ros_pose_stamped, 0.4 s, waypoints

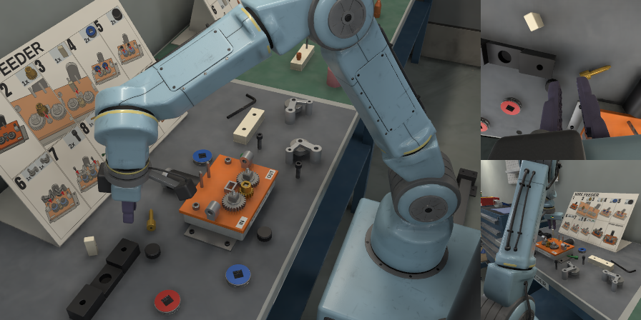R 482 325 77, 14 6 -99, 42 -91 0, 18. Camera 63 773 698, 33 -68 -66, -91 -41 -3
pose: {position: {x: 0.4817, y: 0.3247, z: 0.0767}, orientation: {x: -0.974, y: -0.216, z: -0.073, w: 0.014}}
gripper: {position: 0.0178}

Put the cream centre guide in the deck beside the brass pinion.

pose: {position: {x: 0.5347, y: 0.3757, z: 0.0578}, orientation: {x: -0.953, y: -0.302, z: 0.000, w: -0.001}}
